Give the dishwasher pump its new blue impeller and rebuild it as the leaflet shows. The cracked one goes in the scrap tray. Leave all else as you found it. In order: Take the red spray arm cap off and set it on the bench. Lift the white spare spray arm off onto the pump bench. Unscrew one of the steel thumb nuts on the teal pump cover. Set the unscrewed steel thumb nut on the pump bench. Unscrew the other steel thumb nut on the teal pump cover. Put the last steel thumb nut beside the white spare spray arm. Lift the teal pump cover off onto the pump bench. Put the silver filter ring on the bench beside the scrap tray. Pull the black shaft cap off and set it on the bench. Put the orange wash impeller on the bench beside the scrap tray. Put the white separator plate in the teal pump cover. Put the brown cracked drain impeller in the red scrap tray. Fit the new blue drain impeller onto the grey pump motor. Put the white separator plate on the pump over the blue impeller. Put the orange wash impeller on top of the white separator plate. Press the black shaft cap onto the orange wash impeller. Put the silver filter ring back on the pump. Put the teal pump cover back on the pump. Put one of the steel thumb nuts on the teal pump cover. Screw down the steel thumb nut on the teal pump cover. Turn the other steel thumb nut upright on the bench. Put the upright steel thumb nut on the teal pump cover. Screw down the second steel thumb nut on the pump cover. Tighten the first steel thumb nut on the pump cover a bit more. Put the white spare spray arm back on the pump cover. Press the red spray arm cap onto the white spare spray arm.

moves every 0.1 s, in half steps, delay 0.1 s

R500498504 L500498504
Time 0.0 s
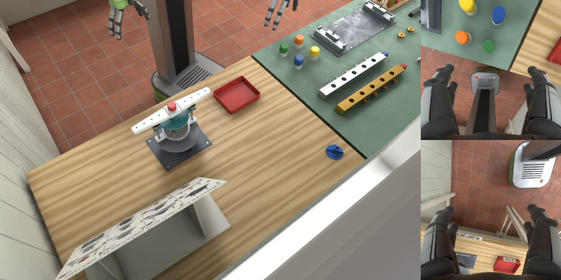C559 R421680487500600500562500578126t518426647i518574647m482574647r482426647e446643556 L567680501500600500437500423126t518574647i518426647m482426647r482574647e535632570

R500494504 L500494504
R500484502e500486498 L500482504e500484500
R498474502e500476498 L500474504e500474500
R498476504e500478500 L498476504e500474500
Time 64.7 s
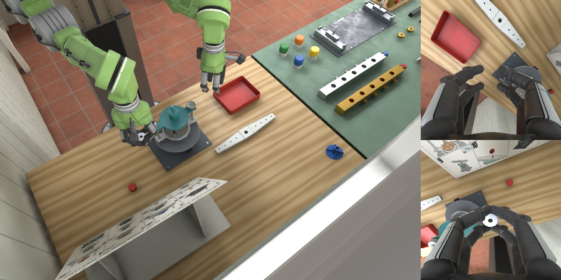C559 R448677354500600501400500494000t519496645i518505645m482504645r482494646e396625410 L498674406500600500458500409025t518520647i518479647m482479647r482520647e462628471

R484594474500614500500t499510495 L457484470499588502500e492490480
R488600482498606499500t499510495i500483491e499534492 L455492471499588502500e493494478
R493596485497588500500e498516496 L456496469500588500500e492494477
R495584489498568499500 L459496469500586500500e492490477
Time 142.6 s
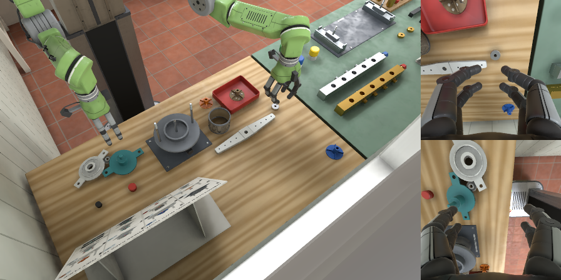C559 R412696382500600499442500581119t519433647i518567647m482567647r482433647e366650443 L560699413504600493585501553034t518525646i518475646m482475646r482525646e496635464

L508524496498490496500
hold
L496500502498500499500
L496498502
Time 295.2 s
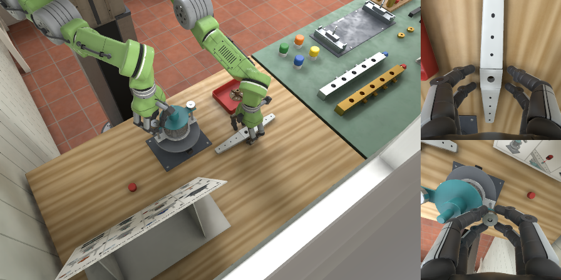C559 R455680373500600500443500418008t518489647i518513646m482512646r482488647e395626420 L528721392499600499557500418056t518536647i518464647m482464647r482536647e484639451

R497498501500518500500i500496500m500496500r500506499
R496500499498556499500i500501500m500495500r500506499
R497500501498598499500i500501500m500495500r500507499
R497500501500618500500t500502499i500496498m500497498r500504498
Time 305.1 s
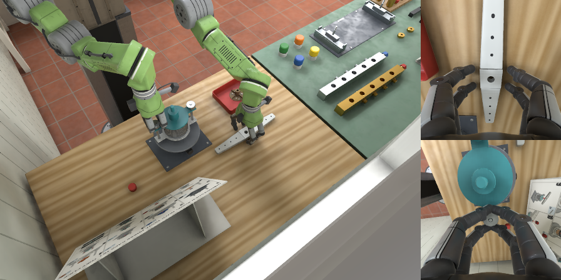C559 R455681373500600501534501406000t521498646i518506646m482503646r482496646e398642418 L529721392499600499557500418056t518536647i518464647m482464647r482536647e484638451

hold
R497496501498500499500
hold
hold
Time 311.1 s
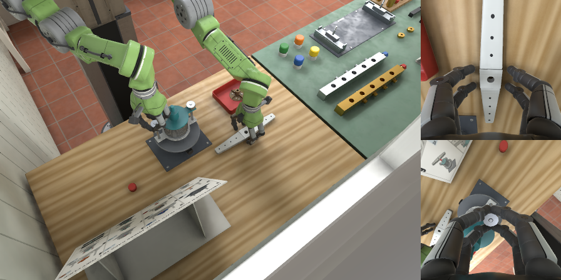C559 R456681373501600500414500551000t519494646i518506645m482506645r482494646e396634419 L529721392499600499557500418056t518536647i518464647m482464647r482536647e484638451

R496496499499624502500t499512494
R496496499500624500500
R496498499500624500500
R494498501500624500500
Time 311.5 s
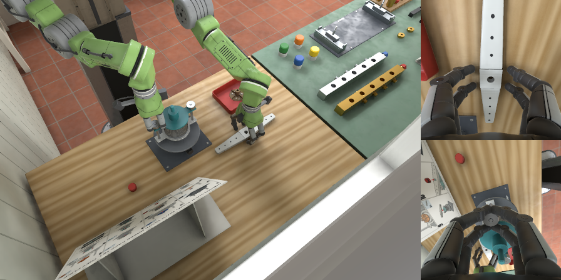C559 R456681372500600500487500599000t519494646i518506645m482507645r482495646e396639419 L529721392499600500557500418056t518536647i518464647m482464647r482536647e484638451

R494496501500624500500
R494496501500624500500e506508492
R494498501500624500500e505500493
R494496501500622500500e503498495
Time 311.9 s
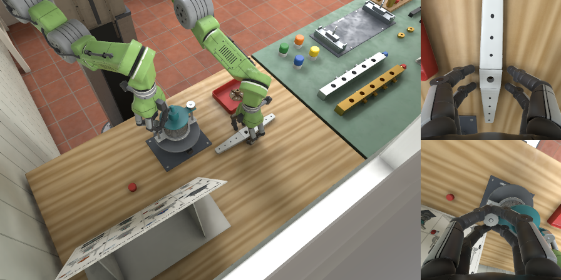C559 R456681372500600500569500572000t519494646i518506645m482507645r482495646e397641418 L529721392499600500557500418056t518536647i518464647m482464647r482536647e484638451

R494496501500624500500e503498495
R496496499500620500500e503498495
R496496499500604500500e503498495
R496496499500584500500e501496496
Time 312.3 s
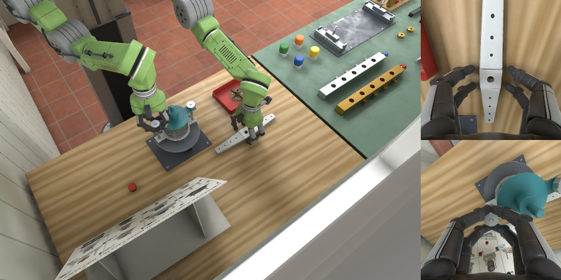C559 R455681372499600500600501497000t519495646i518507645m482507645r482495646e397641418 L529721392499600499557500418056t518536647i518464647m482464647r482536647e484638451

R496496499500574500500 Li500499500
R496496499498572499500e501500498 Le503496495
R496496499498572499500
R496496499500572500500e501498498 Le502500497
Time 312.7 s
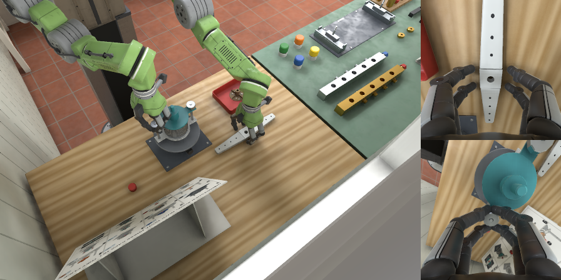C559 R455681373500600500584500447000t519495646i518507645m482507645r482495646e397642418 L529721392499600499557500418056t518536647i518464647m482464647r482536647e484638451

R496496499500572500500e501494498
R496496499498572499500
R496496499498572499500t498512494i501485493m501482491r501518491
R496496499500568500500
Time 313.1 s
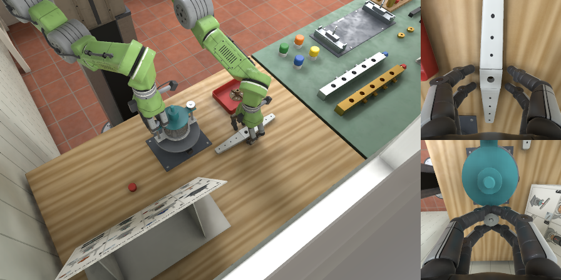C559 R455681373500600500546500411000t519495646i518507645m482507645r482495646e397642418 L529721392499600499557500418056t518536647i518464647m482464647r482536647e484638451

R496496499500544500500
hold
Li500501500
hold
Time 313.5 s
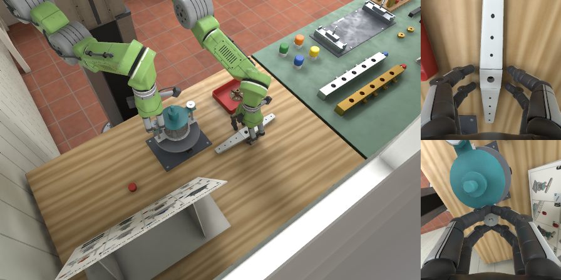C559 R455681373500600500529500404000t519495646i518507645m482507645r482495646e398643418 L529721392499600499557500418056t518536647i518464647m482464647r482536647e484638451

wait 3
Ri501485493m501482490r501518490 L494496501
Ri501485493m501482490r501518490
Ri501485493m501482490r501518490
Ri501485493m501482490r501518490
Ri501485493m501482490r501518490
Rt499506498i501492497m501491496r501509496
R496496499500498500500t500499500i500499500m500499500r500501500
R496496499500494500500i500501500m500501500r500499500
R496498499500494500500t500499500i500502500m500502500r500499500
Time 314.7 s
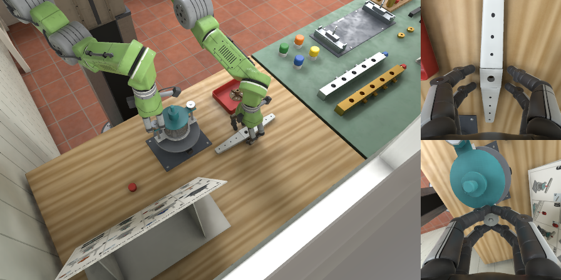C559 R455681373500600501530501404000t519493647i518507646m482507646r482494647e398643418 L528721392499600499557500418056t518536647i518464647m482464647r482536647e483638451

R496498499498494499500t500498499i500502499m500502499r500499499
R496498499498490499500t499497500i500503500m500503500r500498500
R496498499500466500500t499491500i500509501m500509501r500491500
R496498499500428500500t499491500i500511501m500510501r500489500
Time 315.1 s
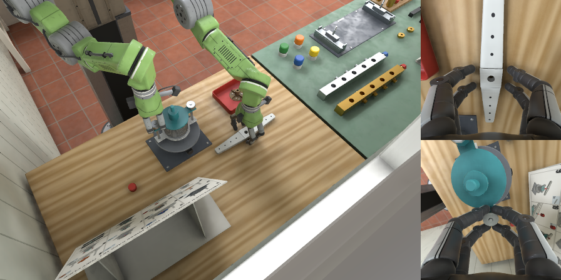C559 R455681373500600500537500407003t519490646i518510645m482510645r482492647e398642418 L528721392499600499557500418056t518536647i518464647m482464647r482536647e484638451

R496498499500400500500t499491500i500511501m500507501r500490500
R497498501500390500500t499496500i500504500m500501500r500497500
R499498502500390500500t500501500i500498500
R499498502500390500500m500498500r500502500
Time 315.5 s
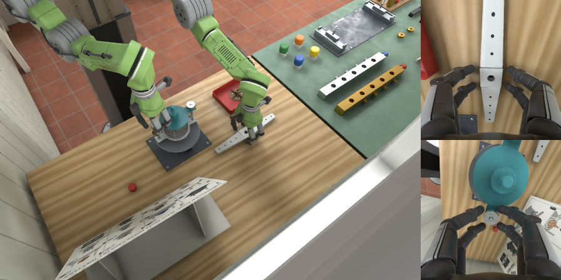C559 R455680372500600500589500454023t518481646i518520646m482518646r482482646e397639418 L528721392499600499557500418056t518536647i518464647m482464647r482536647e483638451

R498498503500390500500
R498498503500392500500
R499498502500390500500
R499500502500390500500
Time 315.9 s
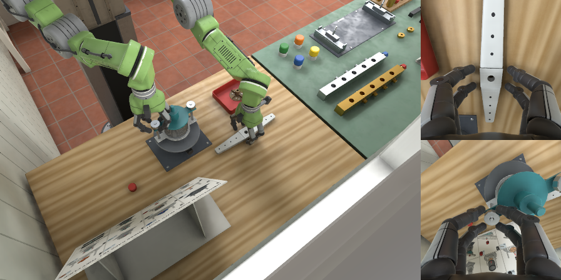C559 R455680372500600500595500532017t518483646i518516646m482516646r482484646e396636419 L528721392499600499557500418056t518536647i518464647m482464647r482536647e484638451

R497498501500390500500
R496498502500390500500
R496498502500390500500
R499498502500390500500
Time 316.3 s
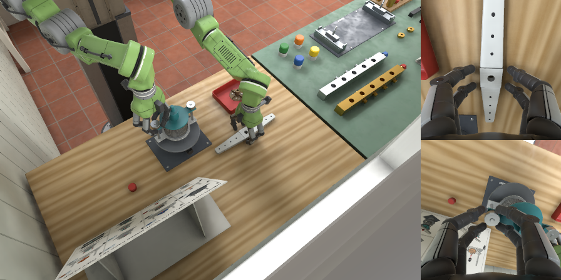C559 R455681372499600500542500591017t518483646i518516646m482516646r482484646e395632419 L528721392499600499557500418056t518536647i518464647m482464647r482536647e484638451

R499498502500390500500
R499500502500390500500
R497500501500414500500
R497498501501458498500
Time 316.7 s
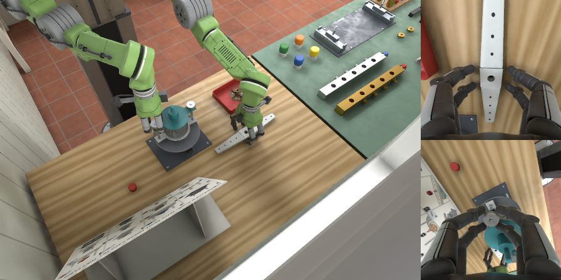C559 R456681372499600500465500593017t518483646i518516646m482516646r482484646e395629420 L528721392499600499557500418056t518536647i518464647m482464647r482536647e484638451

hold
R498498503498500499500
hold
hold
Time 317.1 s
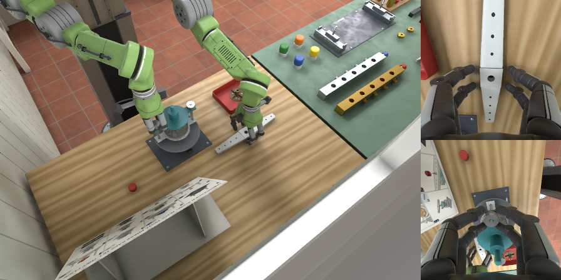C559 R456680372500600500455500589017t518483646i518516646m482516646r482484646e395629420 L528721392499600499557500418056t518536647i518464647m482464647r482536647e484638451

R497500501500504500500t500504500i500496500m500495500r500505500
hold
R497498501500506500500t500504500i500496500r500505500 L499498502
R499498502500506500500t500504501i500496501m500501500r500505500
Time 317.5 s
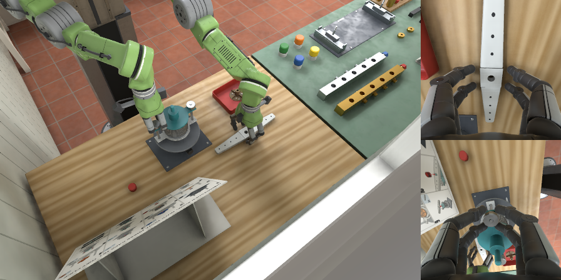C559 R456680372500600500457500590011t518487646i518513646m482514647r482487647e395629420 L528721392499600499557500418056t518536647i518464647m482464647r482536647e484638451

R497500501500508500500t500504501i500496501r500506500
R497500501500516500500t500505500i500495500r500506499
R496498502500540500500t500506500i500494500r500507500
R496498502500564500500t500502499i500496498m500496499r500504498
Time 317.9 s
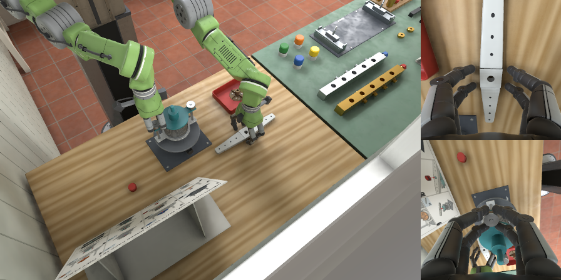C559 R456681372500600500467500594001t518492647i518509647m482515647r482491647e395630420 L528721392499600499557500418056t518536647i518464647m482464647r482536647e484638451

R496500502500576500500t500507497i500489495m500488496r500512495
R496500502500580500500t500513494i500481491m500480492r500519490
R496498502500580500500t500515493i500479489m500480491r500522489
R496498502500580500500m500483492r500520490
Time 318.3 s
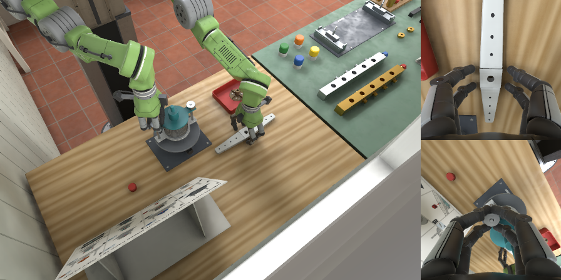C559 R456681372500600500521500598000t519495646i518507646m482509645r482495646e396633420 L528721392499600499557500418056t518536647i518464647m482464647r482536647e484638451

R496498502500580500500r500518491
R496496502500580500500
R496496502500580500500
R497496501500580500500
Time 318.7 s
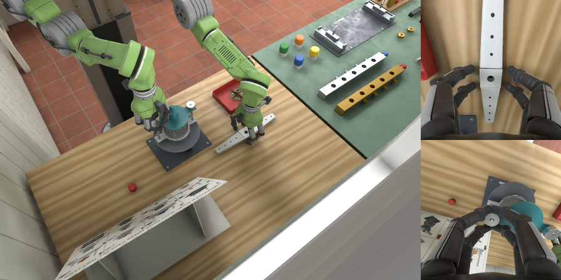C559 R455681372499600500572500570000t519495646i518507646m482509645r482496646e396636419 L528721392499600499557500418056t518536647i518464647m482464647r482536647e484638451

R497496501498580499500
R497496501498580499500e503508495
R497496501501580498500
R498496499501580498500
